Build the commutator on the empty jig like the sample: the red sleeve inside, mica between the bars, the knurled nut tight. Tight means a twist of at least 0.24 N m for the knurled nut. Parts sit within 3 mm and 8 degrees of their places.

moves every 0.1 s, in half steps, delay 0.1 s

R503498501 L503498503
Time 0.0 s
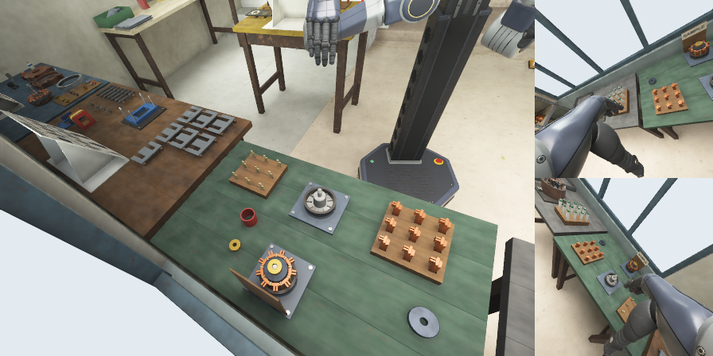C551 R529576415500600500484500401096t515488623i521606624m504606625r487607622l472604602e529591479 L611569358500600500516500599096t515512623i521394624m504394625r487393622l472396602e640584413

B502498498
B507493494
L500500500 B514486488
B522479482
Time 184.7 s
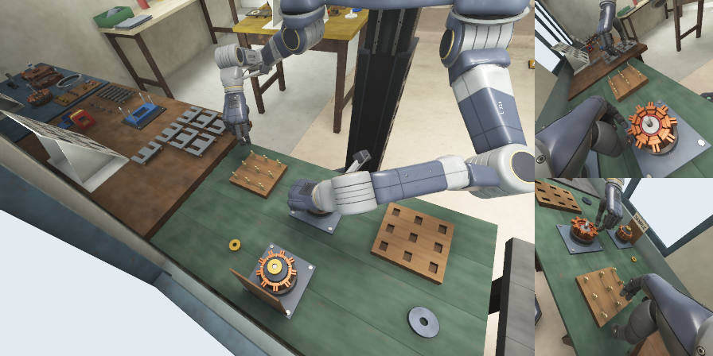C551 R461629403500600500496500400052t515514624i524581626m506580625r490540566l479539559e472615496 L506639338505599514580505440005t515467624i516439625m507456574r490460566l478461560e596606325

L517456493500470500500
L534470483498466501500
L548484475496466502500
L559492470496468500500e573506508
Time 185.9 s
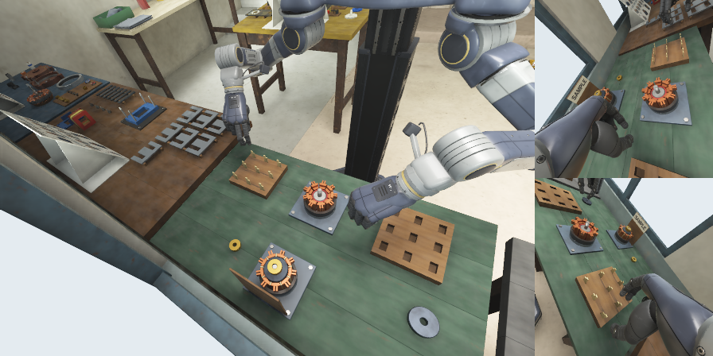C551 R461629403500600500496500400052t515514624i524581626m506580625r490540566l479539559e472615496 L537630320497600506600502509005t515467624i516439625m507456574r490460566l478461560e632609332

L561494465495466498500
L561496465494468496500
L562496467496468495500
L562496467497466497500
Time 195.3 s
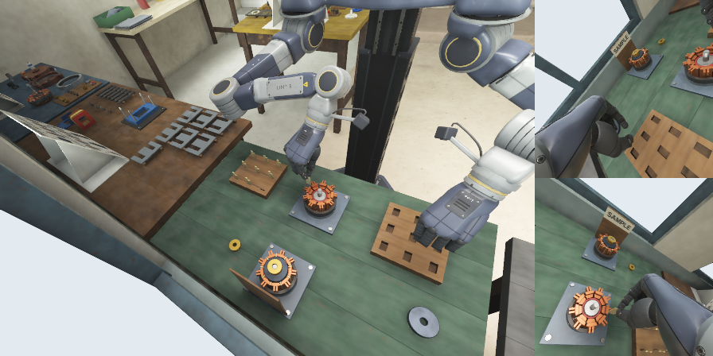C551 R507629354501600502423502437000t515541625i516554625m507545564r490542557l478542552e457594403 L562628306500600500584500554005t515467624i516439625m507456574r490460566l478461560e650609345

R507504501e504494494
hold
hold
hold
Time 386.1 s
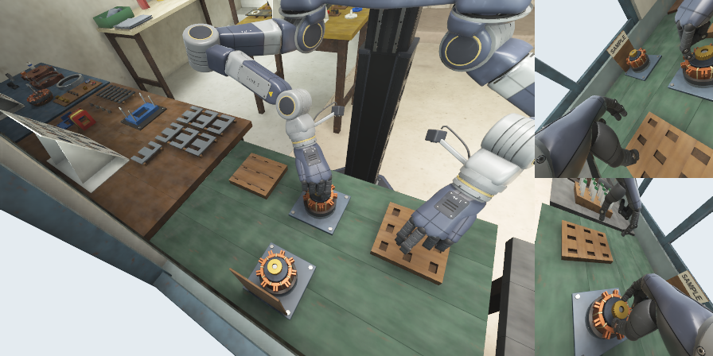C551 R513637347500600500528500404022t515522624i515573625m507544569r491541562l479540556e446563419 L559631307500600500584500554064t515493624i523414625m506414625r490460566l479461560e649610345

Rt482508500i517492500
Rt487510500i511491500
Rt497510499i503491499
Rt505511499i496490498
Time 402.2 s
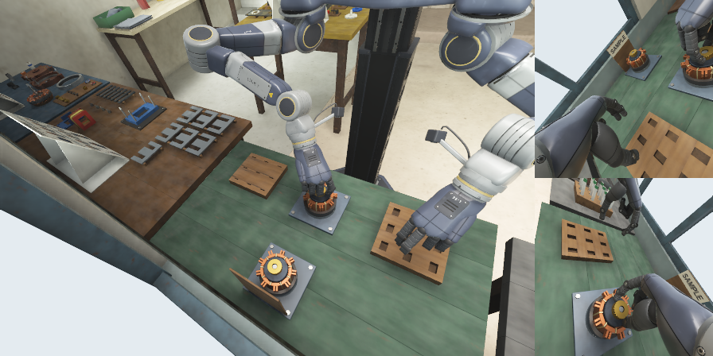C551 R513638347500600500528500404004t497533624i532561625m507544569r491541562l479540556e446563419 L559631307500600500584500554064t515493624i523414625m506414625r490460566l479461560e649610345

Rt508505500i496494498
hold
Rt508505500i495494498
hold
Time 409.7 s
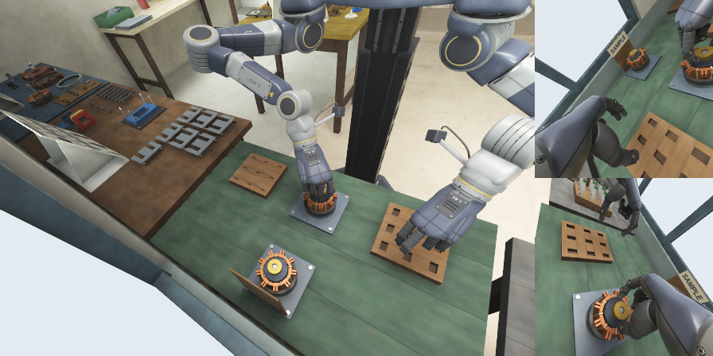C551 R514638347500600500527500404018t500523624i530568625m507544571r491540563l478539557e446563418 L559631307500600500584500554064t515493624i523414625m506414625r490460566l479461560e649610345

Rt506511500i496490499r500500501
Rt509511500i494490498m500500501
Rt509505500i495494499r500500501
Ri495495498
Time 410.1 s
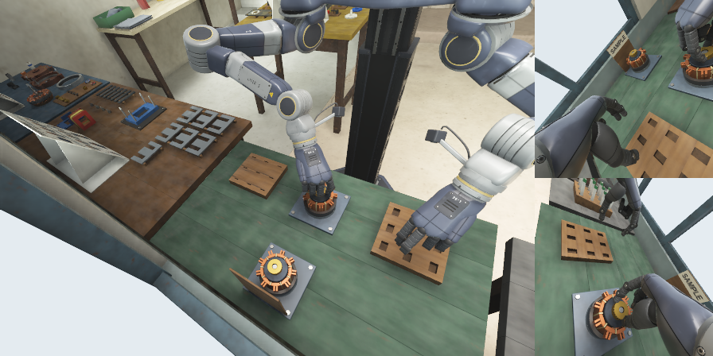C551 R514638347500600500527500404004t498533625i531559625m507544572r491540564l479540558e446563419 L559631307500600500584500554064t515493624i523414625m506414625r490460566l479461560e649610345

Rt509504500i494496498l500500501
Rt511503499i493496497
Rt513503499i492497498
Rt515504499i492496498
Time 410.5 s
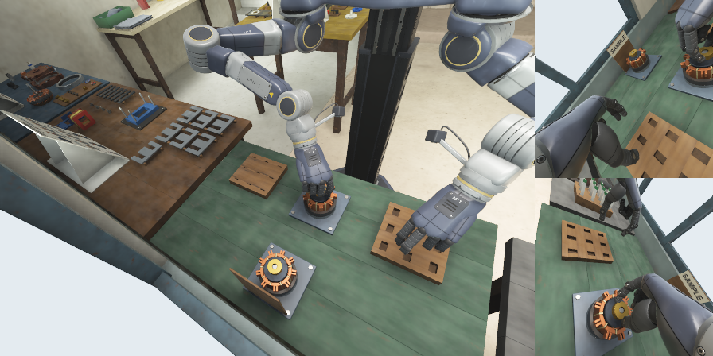C551 R514638347500600500528500404006t499531624i528561625m507544573r491540565l479540559e446563419 L559631307500600500584500554064t515493624i523414625m506414625r490460566l479461560e649610345

Rt516505499i492495498r500500501
Rt516507499i492494498m500500501
Rt515508498i495492498
Rt511496500i497503500
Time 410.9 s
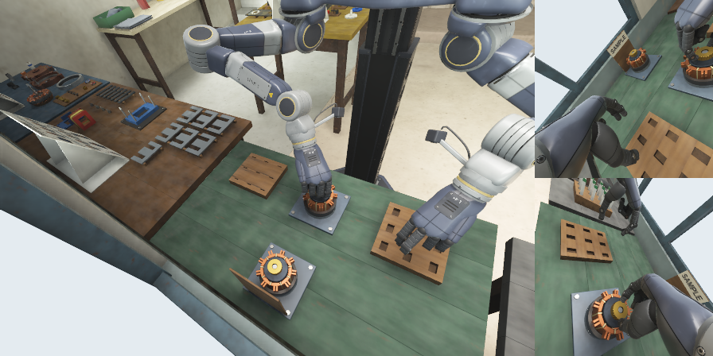C551 R513638347499600500527500404013t506527624i518566625m507544573r491540566l479540559e446563419 L559631307500600500584500554064t515493624i523414625m506414625r490460566l479461560e649610345

Rt510493500i499506500
Rt507494501i499506500
Rt495497500i504503500
Rt486501500i512499500
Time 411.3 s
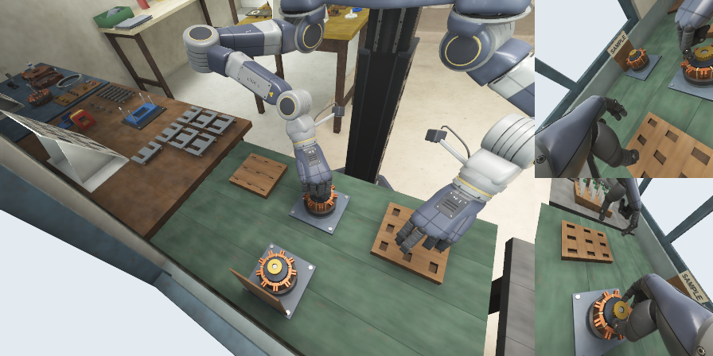C551 R514637347500600500527500404022t517521624i515572625m507544574r491540566l479540559e446563419 L560630307500600500584500554064t515493624i523414625m506414625r490460566l479461560e649610345

Rt481507500i517493500
Rt484509500i515491500
Rt493510500i507491500
Rt503510500i499491499
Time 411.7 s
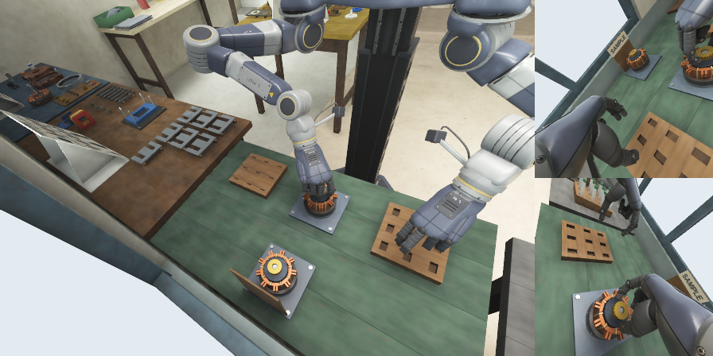C551 R514638347500600500527500404015t497525625i532567626m507544574r491540566l479540559e446563418 L559631307500600500584500554064t515493624i523414625m506414625r490460566l479461560e649610345

Rt508511500i494490498
Rt509506500i494492498
Rt508505500i495494498
Rt509504500i495495498
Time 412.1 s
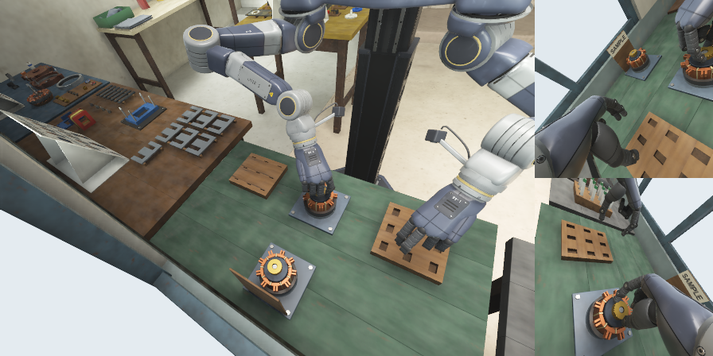C551 R514638347500600500527500404004t498533625i531560625m507544574r491540566l479540559e446563419 L559631307500600500584500554064t515493624i523414625m506414625r490460566l479461560e649610345

Rt510504499i493496497
Rt512503499i492497498
Rt514504499i492496498
Rt515505499i492495498
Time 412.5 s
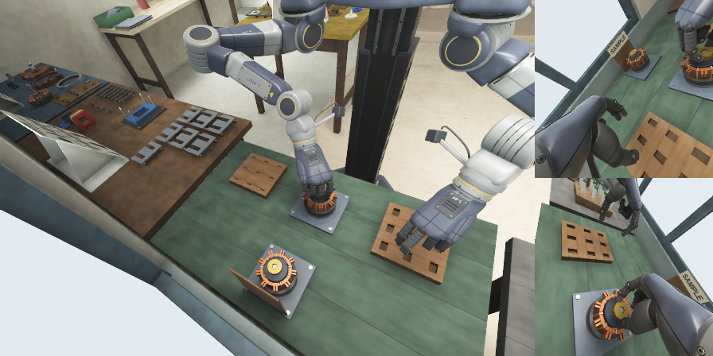C551 R514638347500600500527500404008t501530624i526563625m507544574r491540566l479540559e446563419 L559631307500600500584500554064t515493624i523414625m506414625r490460566l479461560e649610345

Rt515506499i492494498
Rt516508498
Rt511507498
Rt509503499i499497499
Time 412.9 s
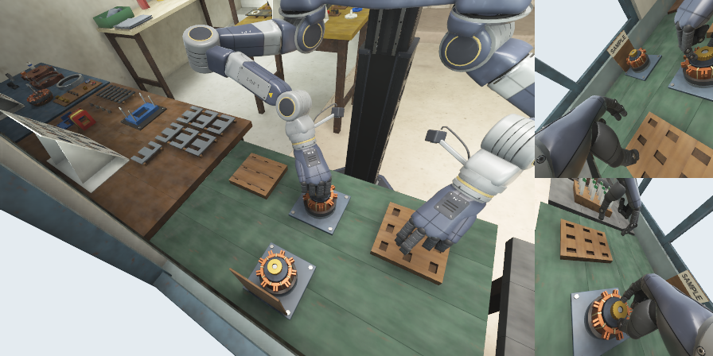C551 R513638347499600500527500404013t507527624i516566625m507544574r491540566l479540559e446563419 L559631307500600500584500554064t515493624i523414625m506414625r490460566l479461560e649610345

Rt509496501i499504500
Rt509493501i499506500
Rt504495500
Rt500497500
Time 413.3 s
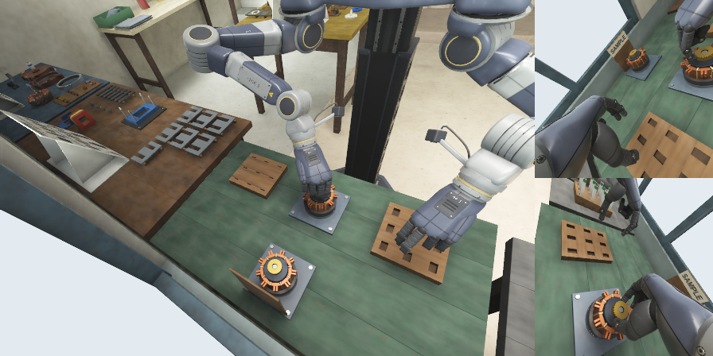C551 R514637347500600500527500404019t516523624i515570625m507544574r491540566l479540559e446563419 L560630307500600500584500554064t515493624i523414625m506414625r490460566l479461560e649610345

Rt498499500
Ri501501500
Rt501500500i500501500
Rt500501500i500501500
Rm499499500
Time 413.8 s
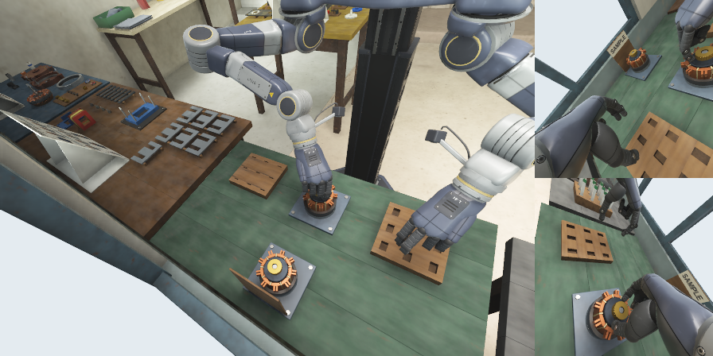C551 R514638347500600500527500404024t516519624i515573625m507544574r491540566l479540559e446563418 L559631307500600500584500554064t515493624i523414625m506414625r490460566l479461560e649610345

Rt499498500i500502500
Ri500502500
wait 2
R500502504
hold
R501502502
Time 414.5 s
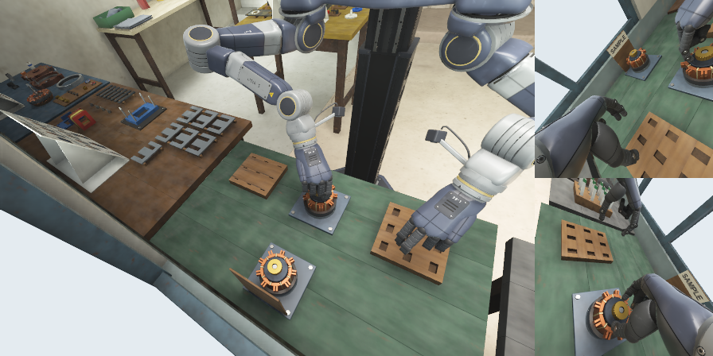C551 R514638347500600500527500404026t515518624i515575625m506543574r491540566l479540559e446564419 L559631307500600500584500554064t515493624i523414625m506414625r490460566l479461560e649610345

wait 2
R499500503
hold
R501500502
R501500502
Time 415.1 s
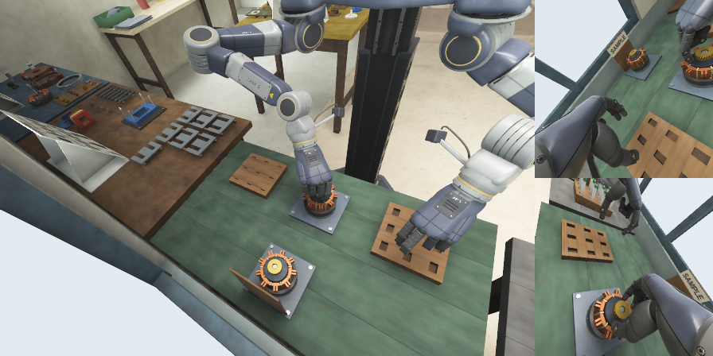C551 R514638347500600500527500404026t515518624i515575625m506543574r491540566l479540559e446564419 L559631307500600500584500554064t515493624i523414625m506414625r490460566l479461560e649610345

R501502502
hold
R501500502
R501500502
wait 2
R499498503
R499496503
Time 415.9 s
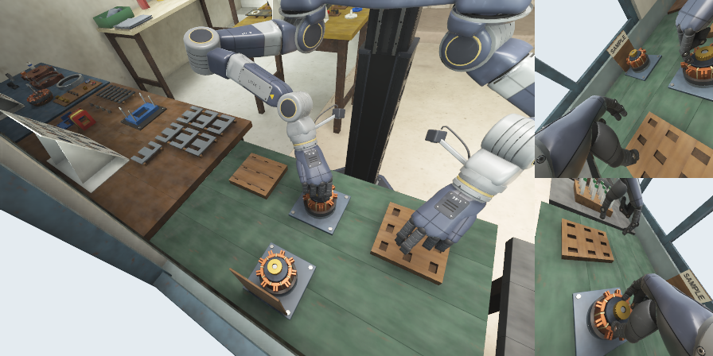C551 R514639347500600500527500404026t515518624i515575625m506543574r491540566l479540559e446565418 L559631307500600500584500554064t515493624i523414625m506414625r490460566l479461560e649610345

R501494502
R501494502
R501494502
hold
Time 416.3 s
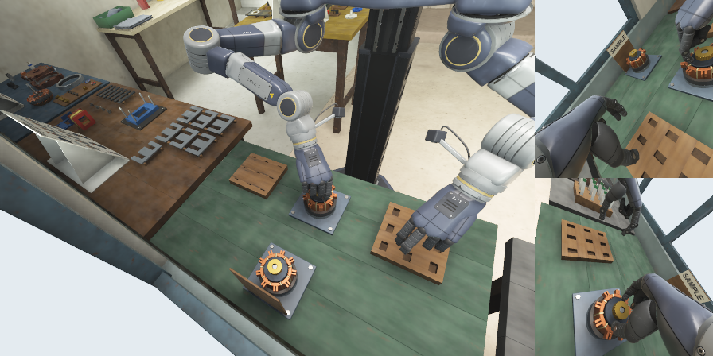C551 R514638347500600500527500404026t515518624i515575625m506543574r491540566l479540559e446564418 L559631307500600500584500554064t515493624i523414625m506414625r490460566l479461560e649610345

R499498503
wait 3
Rt500505500i500495500
hold
Rt500505500i500495500
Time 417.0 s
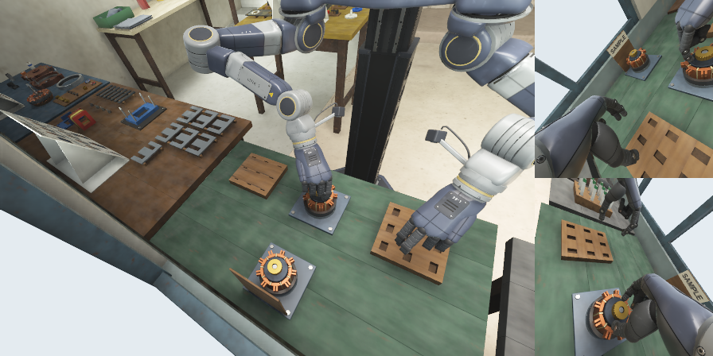C551 R514638347500600500527500404023t515520624i515573625m506543574r491540566l479540559e446564419 L559631307500600500584500554064t515493624i523414625m506414625r490460566l479461560e649610345

Rt500504500i500495500
Rt500504500i500495500
R501498502t500504500i500495500
Rt500501500i500499500
Rt500505499i500494499r499500499l500500499
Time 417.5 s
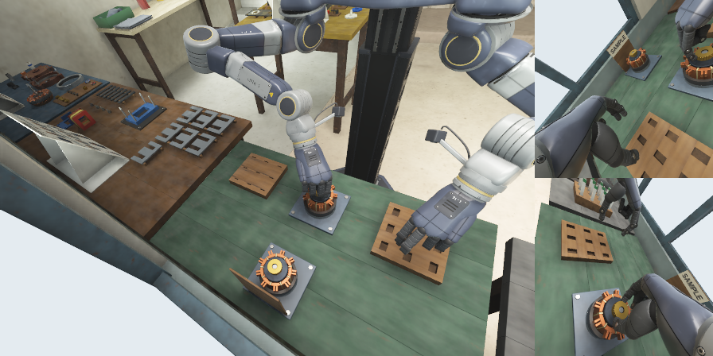C551 R514638347500600500527500404016t515524625i515568626m506543574r490540566l479540559e446564419 L559631307500600500584500554064t515493624i523414625m506414625r490460566l479461560e649610345

Rt501510497i501490497m500500497r499500497l500500497
Rt501513497i502487496r500500497
Rt501512497m501500497r500500497
Rt501513497i502487497m501500497r500500497l501500498
Rm500500497l501501498
Rm500500497r500500497l500501498
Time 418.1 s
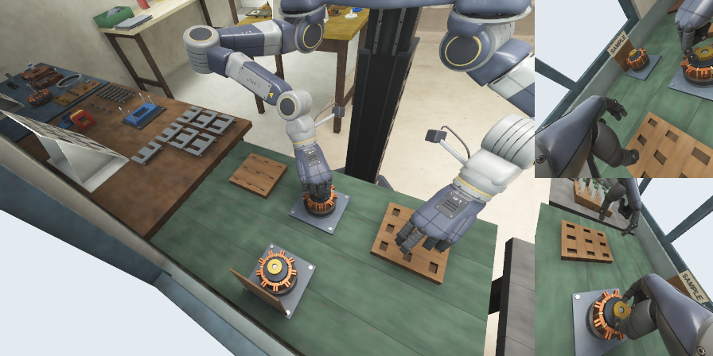C551 R514638347500600500527500404015t515525624i516567625m507543569r490540561l479540556e446564419 L559631307500600500584500554064t515493624i523414625m506414625r490460566l479461560e649610345

hold
Rm500500497r500501497l500500498
hold
Rm500500497r500501498l500501498
hold
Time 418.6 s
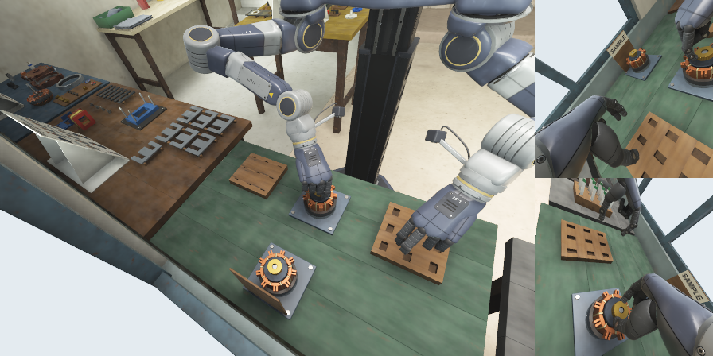C551 R514638347500600500527500404015t515525624i516567625m507543565r490541558l479541553e446564419 L559631307500600500584500554064t515493624i523414625m506414625r490460566l479461560e649610345

hold
Rm500502499r500501499l500501499
hold
hold
Rr499502499
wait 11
R501498502500506500500
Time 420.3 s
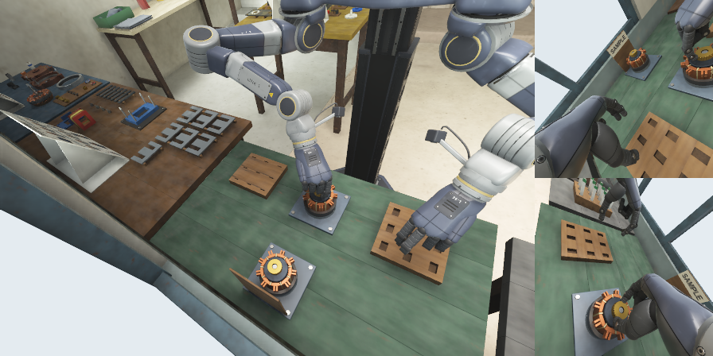C551 R514638347500600500527500404016t515525624i516567625m507545563r490543556l478542551e446564419 L559631307500600500584500554064t515493624i523414625m506414625r490460566l479461560e649610345

R501500502500518500500
R502500504500528500500
R501498502500530500500
R499498503500530500500
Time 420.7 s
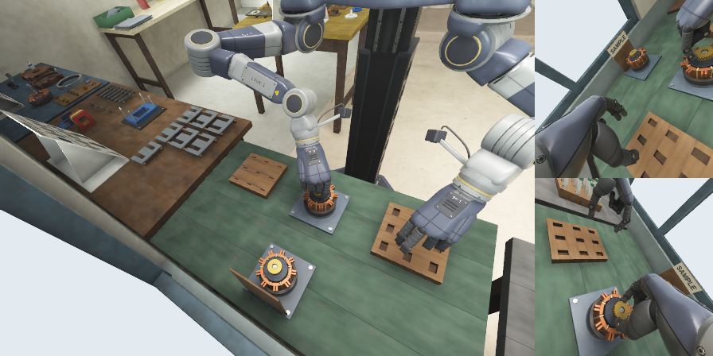C551 R514638347500600500512500401015t512525624i516567626m507545563r490543556l478542551e447565417 L559631307500600500584500554064t515493624i523414625m506414625r490460566l479461560e649610345

R499498503500532500500t506513497
R499500503501532502500
R499500503499530503500
R497498503500532500500t509514497
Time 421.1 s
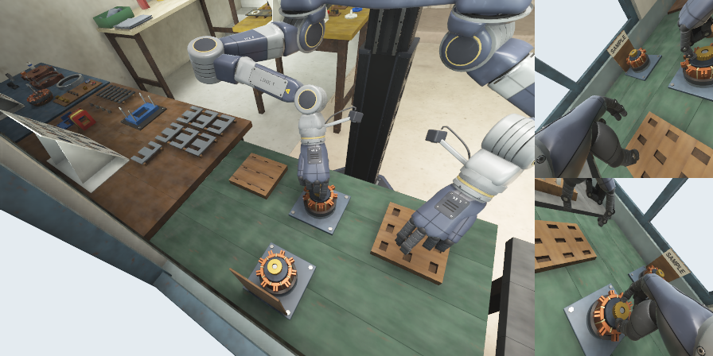C551 R514638347500600500490500401015t513525624i517566626m507545563r490543556l478542551e449568412 L560631307500600500584500554064t515493624i523414625m506414625r490460566l479461560e649610345

R496500502500528500500
R496500502501518502500t504512497i500488496
R496500502501512502500
R496500502501512502500
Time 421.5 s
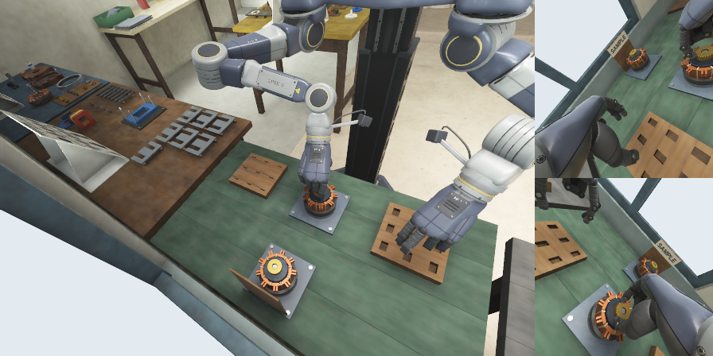C551 R515638347500600500473500404014t515526624i517566625m507545563r490543556l478542551e451570407 L560631307500600500584500554064t515493624i523414625m506414625r490460566l479461560e649610345

R498498501501512502500
R497498503500512500500
R497498503500510500500t499509498i500489497
R499498503501510502500
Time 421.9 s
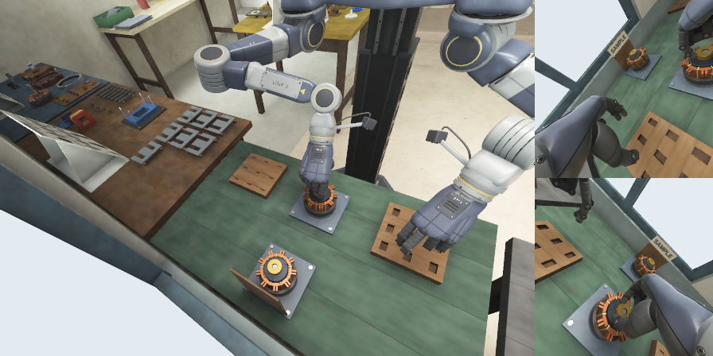C551 R515638346501600500465500406011t519529623i516565625m507545563r490543556l478542551e453571405 L560631307500600500584500554064t515493624i523414625m506414625r490460566l479461560e649610345

R497498503501510502500
R497500503500516500500
R498500501500524500500
R498498501501528502500
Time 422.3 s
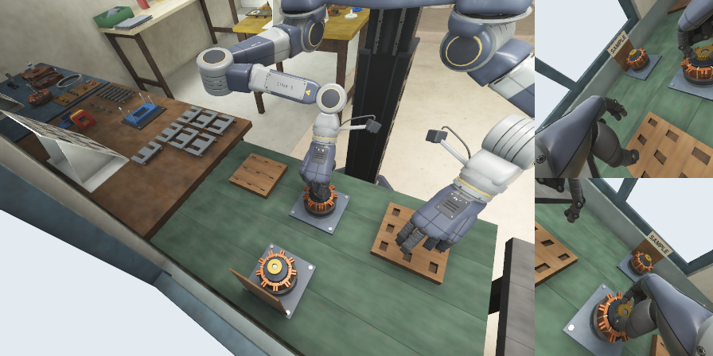C551 R516638346501600500455500410010t517529623i516564625m507545563r490543556l478542551e455572402 L560631307500600500584500554064t515493624i523414625m506414625r490460566l479461560e649610345

R496498502501530502500
R496500502501532502500
R496500502501532502500t498506498
R497498503500524500500t497507498i501490497
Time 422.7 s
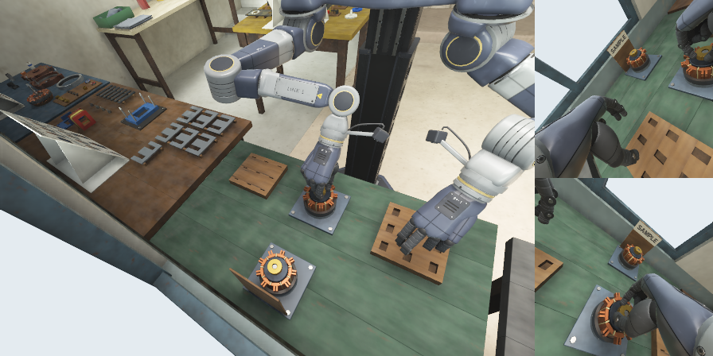C551 R516638345500600500436500423006t518532623i516561624m507545563r490543556l478542551e460575396 L560631307500600500584500554064t515493624i523414625m506414625r490460566l479461560e649610345

hold
Rt498506499
Rt499508499
Rt499508498
R496498506501510502500i501491498
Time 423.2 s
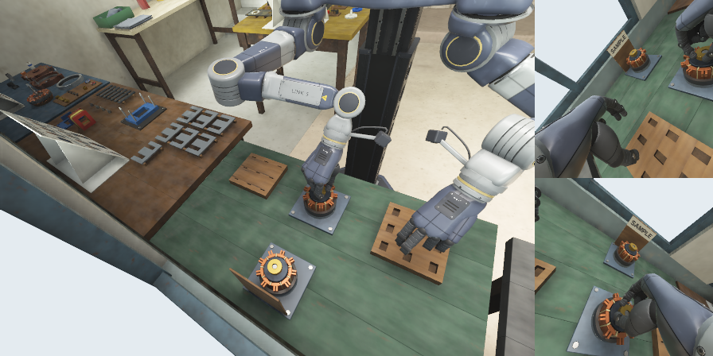C551 R516638344500600500430500428004t517533623i516560624m507545563r490543556l478542551e463576394 L560631307500600500584500554064t515493624i523414625m506414625r490460566l479461560e649610345

R496500502501528502500t499508498
R496500500503540501500i501490497
R494500501502542499500t499509497
R493500503502544499500t499507498i501492498
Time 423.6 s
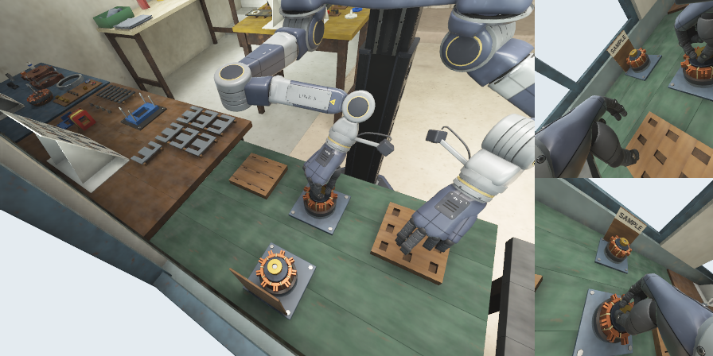C551 R516638343500600500416500445000t518538623i517556624m507545563r490543556l478542551e467578390 L560631307500600500584500554064t515493624i523414625m506414625r490460566l479461560e649610345

R493500503503544501500
R493498503501544502500
R493500503500546500500t499506498i501494498
R493500503502546499500
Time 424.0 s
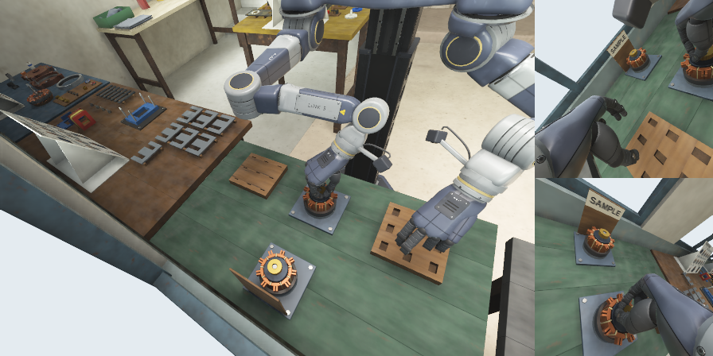C551 R515638342500600500403500476000t518540622i517552623m507545563r490543556l478542551e472582386 L560631307500600500584500554064t515493624i523414625m506414625r490460566l479461560e649610345

R493500503503536501500
Ri500495498
R500498504500504500500t497496503i498505503m500498512r500497510l501497509
Rt498498503i499503503
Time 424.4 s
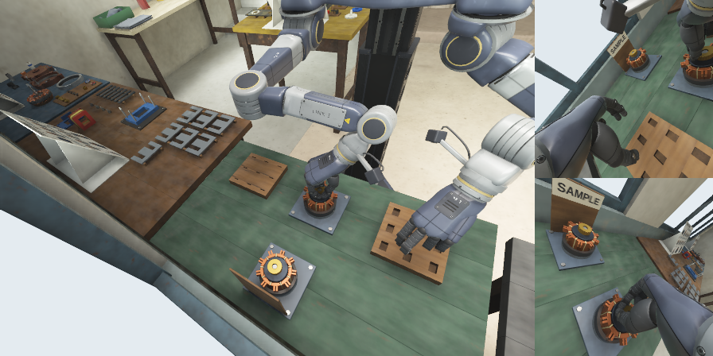C551 R514638342499600500400499497000t517540622i517552623m507545563r490543556l478542551e476581384 L560631307500600500584500554064t515493624i523414625m506414625r490460566l479461560e649610345

Rt498500502i500501502
R500500504t498488500i498514500e501488497
Rt498478499i498524499
Rt498476498i499526497
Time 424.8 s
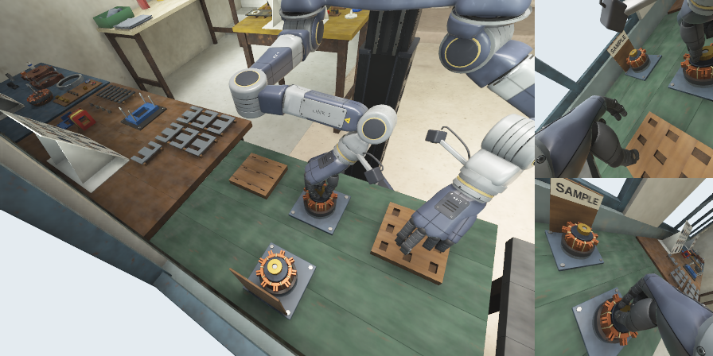C551 R513638342499600500400499498004t516533625i516561626m507543575r490540565l479539560e476580384 L560631307500600500584500554064t515493624i523414625m506414625r490460566l479461560e649610344

Rt500488499i500511499
Rt500500501i500499501
Rt500505501i500495502
Ri500496501
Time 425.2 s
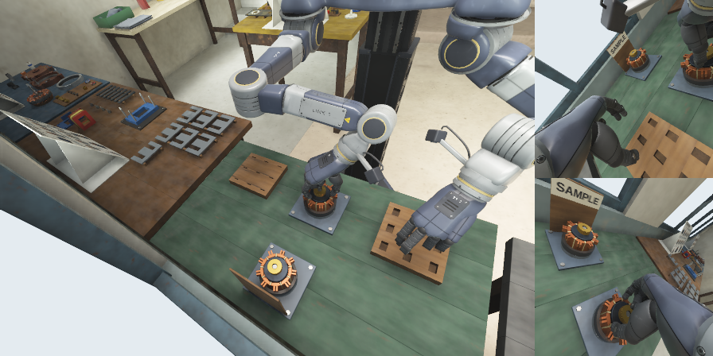C551 R514638343500600501400500497027t515517624i515576625m507543575r490540566l479539560e476579384 L560631307500600500584500554064t515493624i523414625m506414625r490460566l479461560e649610344

hold
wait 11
R497500503
hold
hold
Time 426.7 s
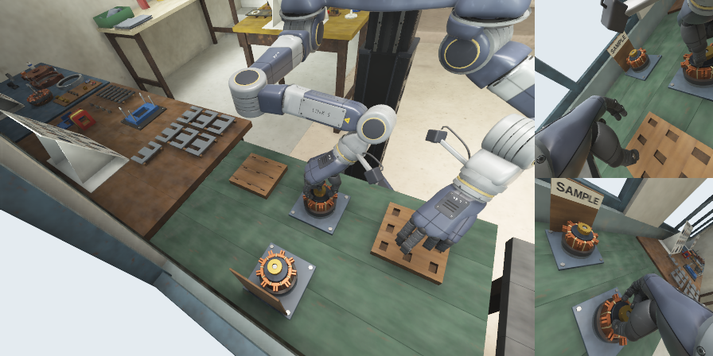C551 R513638343500600500400500497023t515520624i515574626m507543575r490540566l479539560e476580384 L560631307500600500584500554064t515493624i523414625m506414625r490460566l479461560e649610344

hold
R500490504500492500500e496486502
R498482505500482500500e489470505
R499480507500474500500e486458508
R499484509500468500500e483454512
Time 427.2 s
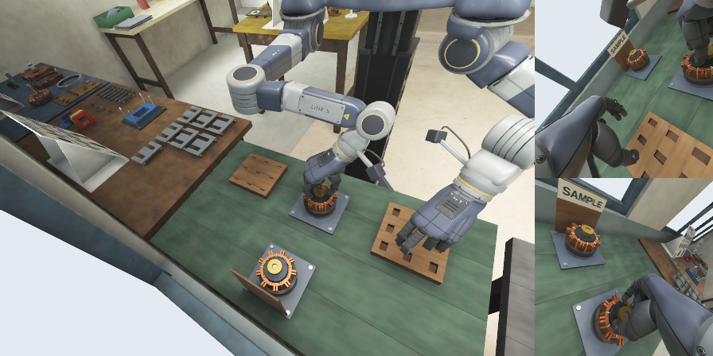C551 R513636343500600500400500491023t515520624i515574626m507543575r490540566l479539560e475576384 L560631307500600500584500554064t515493624i523414625m506414625r490460566l479461560e649610344

R499490509500464500500
R499494507500464500500
R500494504499464498500e477482518
R500494504499464498500
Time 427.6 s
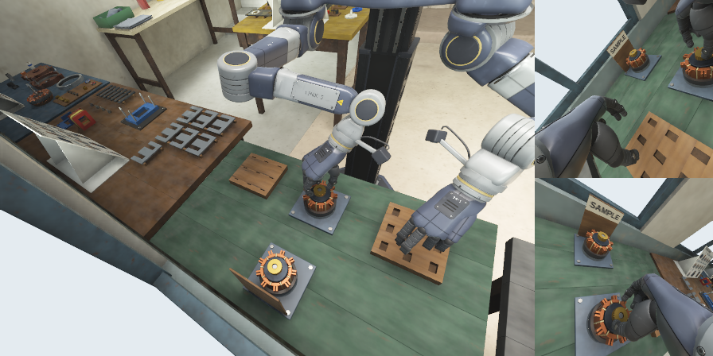C551 R513634344499600501406499465023t515520624i515574626m507543575r490540566l479539560e471569387 L560631307500600500584500554064t515493624i523414625m506414625r490460566l479461560e649610345

R500496504500464500500
R501496506500464500500
R501496506500464500500
R500498504500464500500e474488526
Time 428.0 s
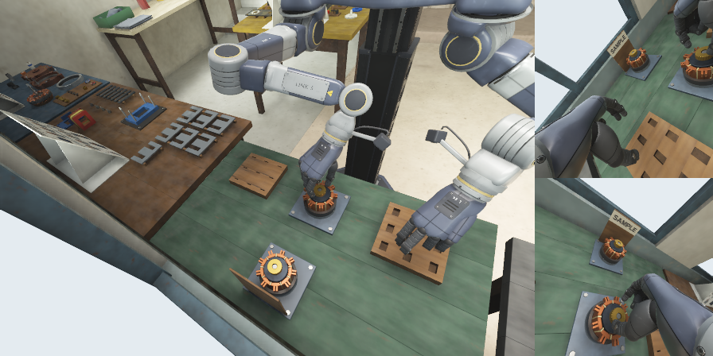C551 R513633345499600501420500440023t515520624i515574626m507543575r490540566l479539560e465566392 L560631307500600500584500554064t515493624i523414625m506414625r490460566l479461560e649610345

R500498504499464498500
R501496506499464498500
R499496507498464501500e474490531
R498498505498464501500
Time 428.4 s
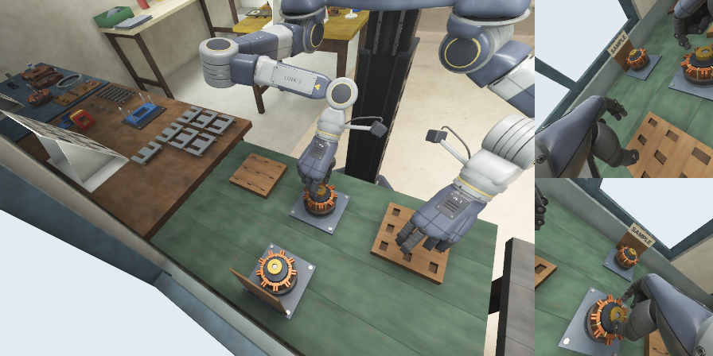C551 R514633345500600501440500420023t515520624i515574626m507543575r490540566l479539560e460565398 L560631307500600500584500554064t515493624i523414625m506414625r490460566l479461560e649610344

R500498504500464500500
R500498504499466498500
R500498504499466498500e476496534
R498498505500464500500
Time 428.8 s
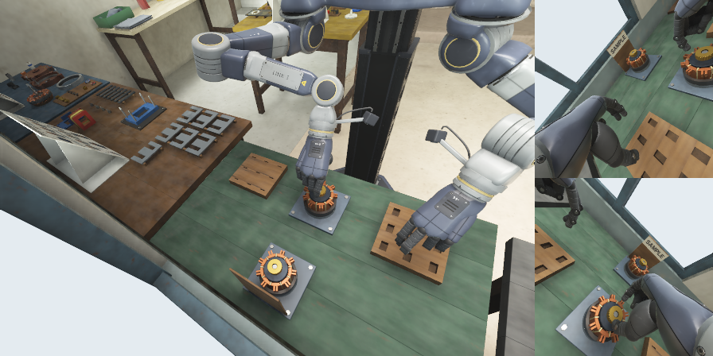C551 R514632346499600500464500407023t515520624i515574626m507543575r490540566l479539560e454564405 L560631307500600500584500554064t515493624i523414625m506414625r490460566l479461560e649610344

R501498506500464500500
R501498506499464498500
R500498504499464498500e482494534
R500498504500466500500
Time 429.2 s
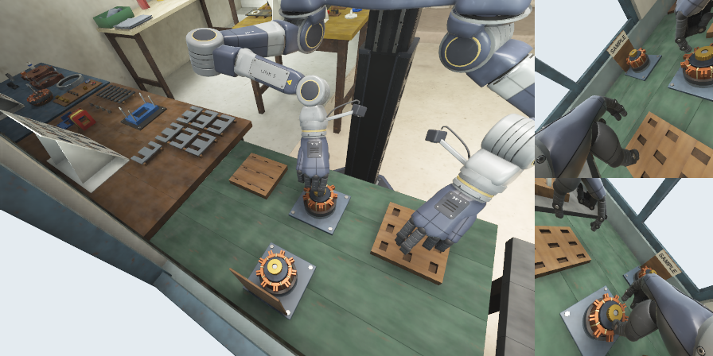C551 R514632347499600500491500400023t515520624i515574626m507543575r490540566l479539560e449563412 L560631307500600500584500554064t515493624i523414625m506414625r490460566l479461560e649610344

R498498505500472500500
R500498504500480500500
R499498503500490500500
hold
